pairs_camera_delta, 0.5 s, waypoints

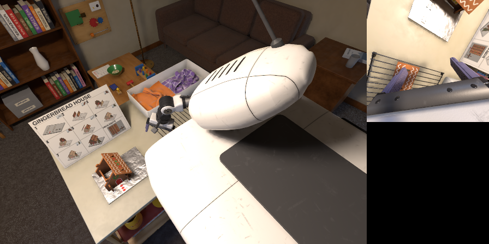R -129 55 1067, -26 57 78, -95 -30 -10, 109. Base. Camera 1816, -4 -63 -77

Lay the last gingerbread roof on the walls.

position x=+96 y=-13 z=+78 rotation rx=-4.7 ry=+28.9 rz=+15.2 grip=-3 | base forward=+0 left=+0 turn_left=+0.0
